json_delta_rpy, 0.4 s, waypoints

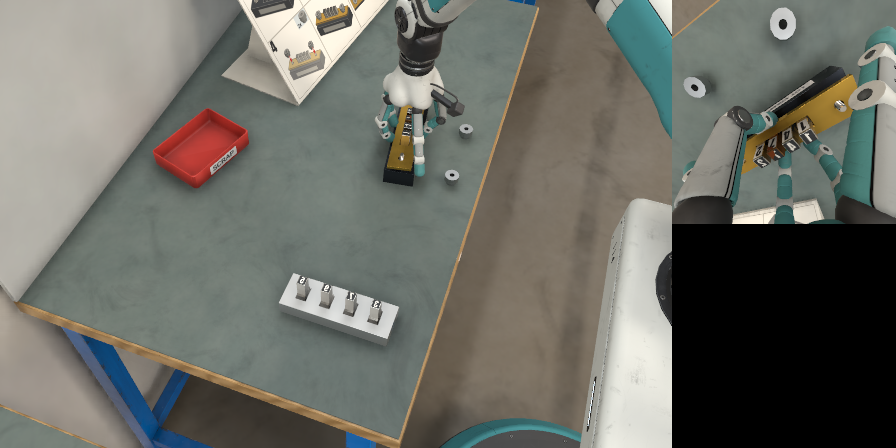R 494 -441 902, 1 0 -100, 99 14 1, 47, tips 0 -27 148, 112 -37 130, 19 28 150, -19 28 150, -111 -36 131. Base. Camera 305 443 1783, 21 -57 -80, -94 -35 0

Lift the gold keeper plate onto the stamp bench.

{"arm": {"position": {"x": -2.4, "y": 0.3, "z": 1.8}, "rotation": {"roll": 0.1, "pitch": 0.3, "yaw": 0.0}, "grip": 0.21, "thumb": {"thumb_x": 0.0, "thumb_y": 21.4, "thumb_z": -10.4}, "index": {"index_x": 0.5, "index_y": -0.3, "index_z": -0.5}, "middle": {"middle_x": -2.7, "middle_y": -8.3, "middle_z": -2.1}, "ring": {"ring_x": 3.3, "ring_y": -9.3, "ring_z": -2.5}, "little": {"little_x": -1.5, "little_y": -0.4, "little_z": -1.6}}}
